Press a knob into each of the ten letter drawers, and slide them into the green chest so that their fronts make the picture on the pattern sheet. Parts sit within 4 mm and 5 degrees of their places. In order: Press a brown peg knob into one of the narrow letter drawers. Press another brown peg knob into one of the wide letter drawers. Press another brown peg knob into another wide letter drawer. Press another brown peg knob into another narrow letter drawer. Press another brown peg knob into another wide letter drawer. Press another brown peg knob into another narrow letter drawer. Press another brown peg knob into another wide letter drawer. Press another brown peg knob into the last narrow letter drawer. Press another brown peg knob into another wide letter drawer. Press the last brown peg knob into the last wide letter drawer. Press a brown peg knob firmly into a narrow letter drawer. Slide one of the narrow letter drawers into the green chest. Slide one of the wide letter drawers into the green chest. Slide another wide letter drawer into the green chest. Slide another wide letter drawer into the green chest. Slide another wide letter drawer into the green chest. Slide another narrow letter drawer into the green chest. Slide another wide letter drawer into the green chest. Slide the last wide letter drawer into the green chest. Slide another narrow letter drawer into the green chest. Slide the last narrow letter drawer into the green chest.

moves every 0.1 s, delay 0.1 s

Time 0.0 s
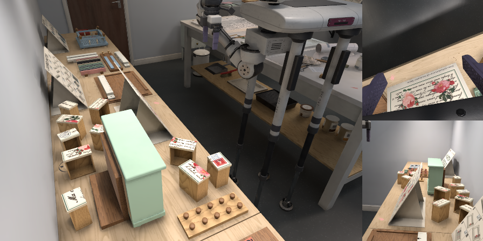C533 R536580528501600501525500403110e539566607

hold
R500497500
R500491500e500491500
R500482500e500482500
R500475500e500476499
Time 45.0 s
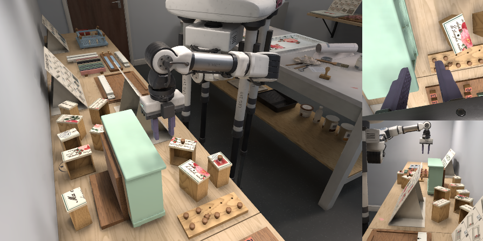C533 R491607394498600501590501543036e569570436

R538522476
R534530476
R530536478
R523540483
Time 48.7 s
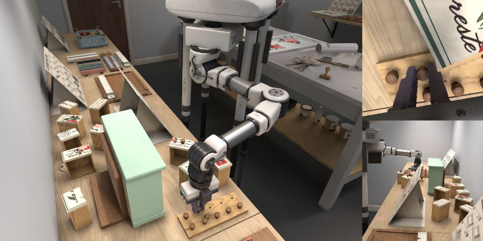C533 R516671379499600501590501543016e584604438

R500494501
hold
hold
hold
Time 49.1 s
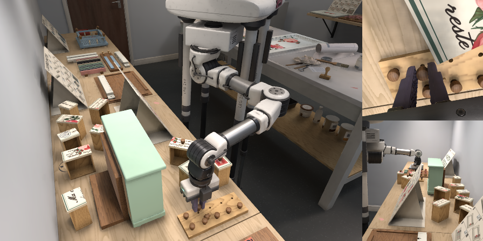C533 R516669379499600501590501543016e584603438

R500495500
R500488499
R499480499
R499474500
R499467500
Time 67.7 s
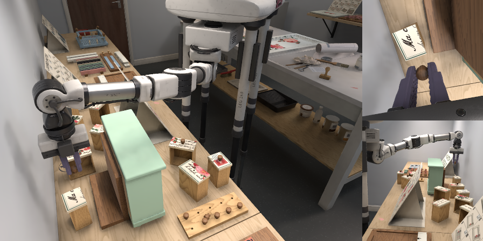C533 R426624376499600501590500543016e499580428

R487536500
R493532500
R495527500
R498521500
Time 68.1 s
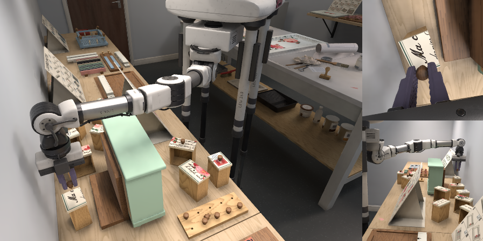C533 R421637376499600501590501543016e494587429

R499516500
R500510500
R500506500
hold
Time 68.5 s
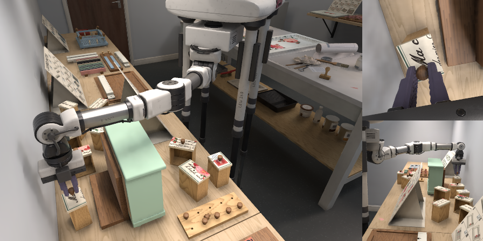C533 R420644376499600501590501543016e494591428

hold
hold
R500501501
R499503501
R499505501
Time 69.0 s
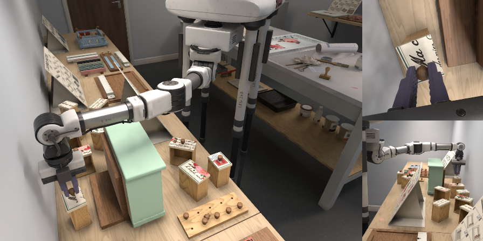C533 R420645376499600501590501543016e494591428

R498506500
R498505500
R498503500
hold
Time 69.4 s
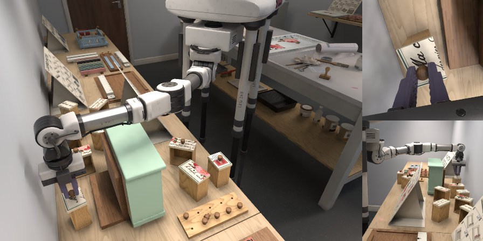C533 R420647376499600501590501543016e494592428

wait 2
R501501500
R502502500
R502503500
R501503500
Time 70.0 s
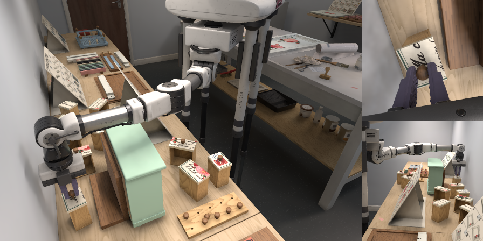C533 R419647376499600501590501543016e494592428

R501503500
R500503500
R500504500
R500503501
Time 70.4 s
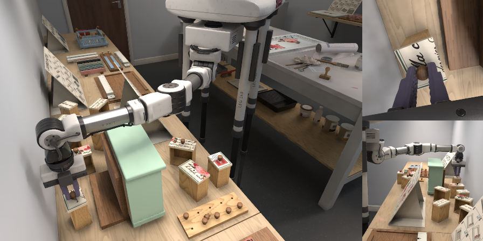C533 R420649376499600501590501543016e495593428

hold
R501500500
hold
hold
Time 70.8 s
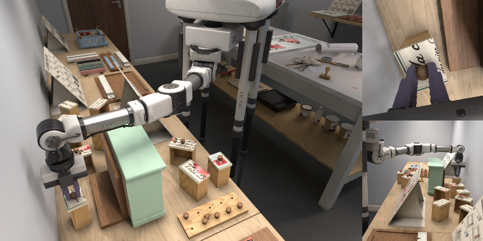C533 R420649377499600501590501543016e495593428

R499501500
hold
R500502500
R500503500
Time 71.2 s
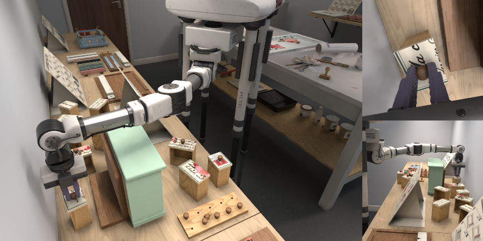C533 R420650377499600501590501543016e495593428

R500503501
R500504501
hold
hold
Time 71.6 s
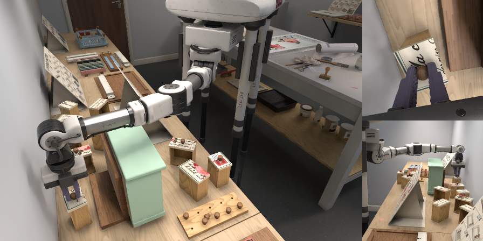C533 R420650377498600500590501543016e495594427

R500502501
R500500501500500499520
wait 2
R501499500
hold
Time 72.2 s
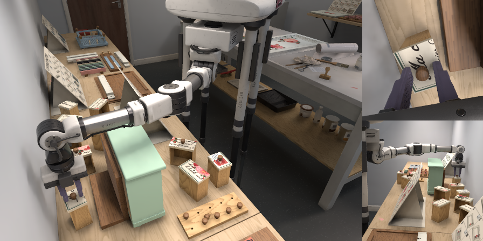C533 R420650377499600500590501543030e495593428

hold
hold
hold
R499497500
R499492499
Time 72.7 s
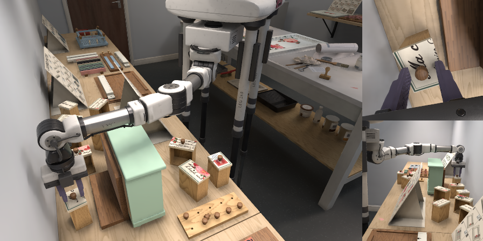C533 R420650377499600500590501543036e495593427

R499482499
R500474499
R500464500
R502458501
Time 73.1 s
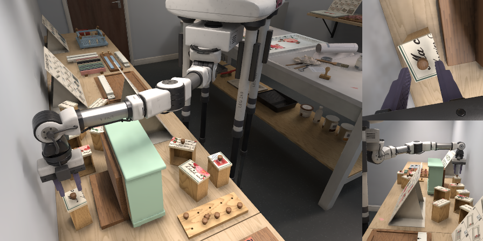C533 R420643376499600500590501543036e494590428

R509453500
R518454499
R529459498
R536466498501500500500
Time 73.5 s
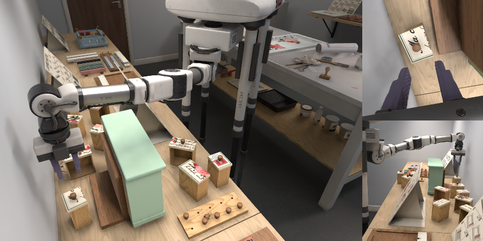C533 R425623376499600500590501543036e495581430

R542474497
R544480497502500501500
R547486497502500501500
R549490496502500501500
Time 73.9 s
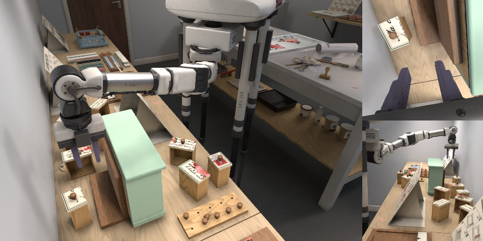C533 R442612375498600501590501543036e512575426

R550493494503500501500
R550493492503500501500
R549495492504500501500
R548497493504500501500
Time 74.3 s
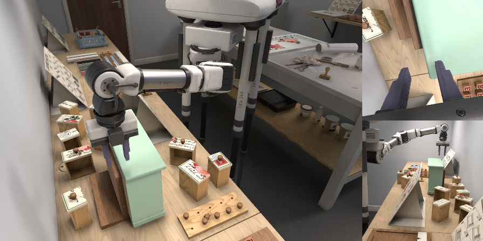C533 R462609372496600505590501543036e530573425

R549502494504500501500
R550508495504500502500
R549514497504500502500
R546519498504500502500
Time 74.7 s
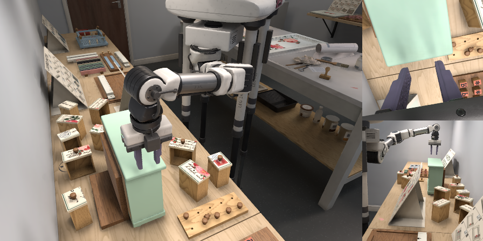C533 R483611370494599510590501543036e546575426

R541527500504500502500
R536534503504500502500
R530540506504500501500
R524544507504500501500
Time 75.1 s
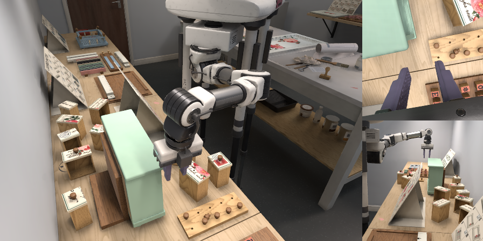C533 R499623370491598515590501543036e561581428

R517549508
R512552507502500501500
R507552506
R503550504
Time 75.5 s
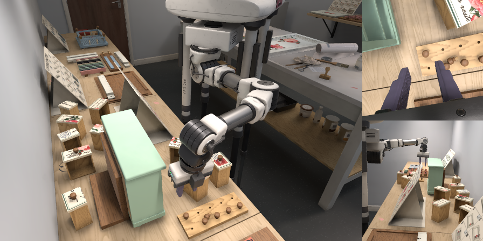C533 R506643373490598519590501543036e570592430

R499546503
R498542502
R499537501
R499531500
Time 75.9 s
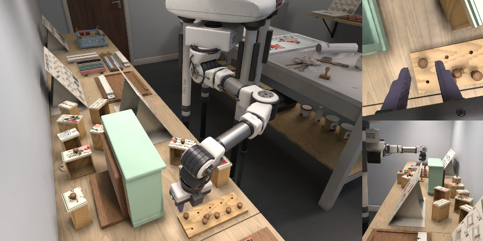C533 R506662374490598519590501543036e572602431

R500525500
R500519501
R501512500
R500506500
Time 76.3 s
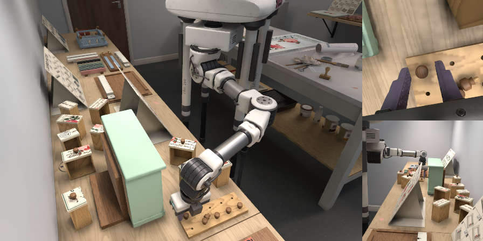C533 R506671374490598519590501543036e572607431

R500503500
hold
hold
hold
R499497501500500500496
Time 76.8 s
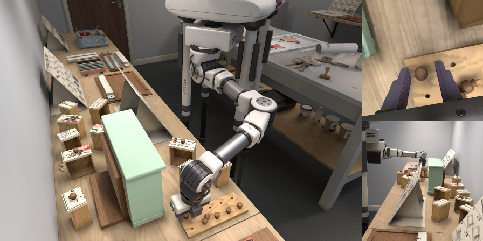C533 R506672374490598519590501543036e572608431

R497496501500500500464
R498496501
hold
R500500500
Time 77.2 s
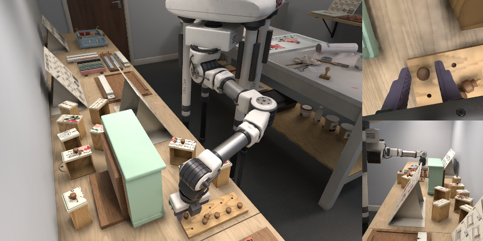C533 R505671375490598519590501543028e571608431

hold
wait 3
R500499500
R500498501
R499497500
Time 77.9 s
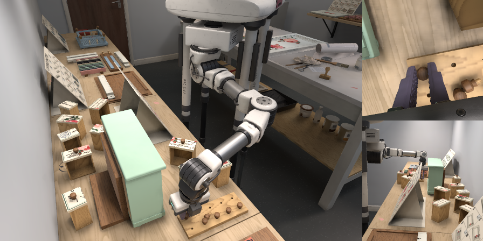C533 R505671375490598519590501543016e571608431

R499496500
R500495500
R500494500
R500493500
